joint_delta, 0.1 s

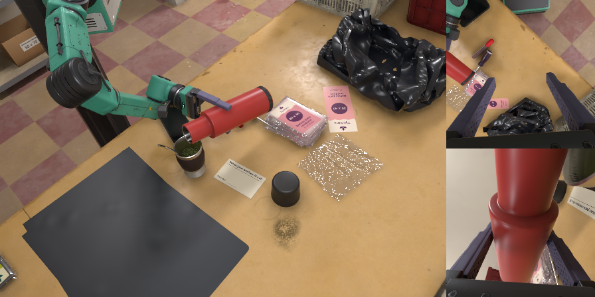R joints 57 79 -121 114 -41 -91 43, 441 -398 131, 83 -56 -5, -12 -8 -99, 73. L joints 113 -6 -70 62 103 -115 75, 445 -79 393, 0 0 -100, 0 100 0, 80. Torso joints 720. Camera 517 -1057 856, -9 61 -79, 99 -1 -12

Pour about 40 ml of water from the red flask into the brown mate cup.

R499502502503494495513489 L500503501505501500503500
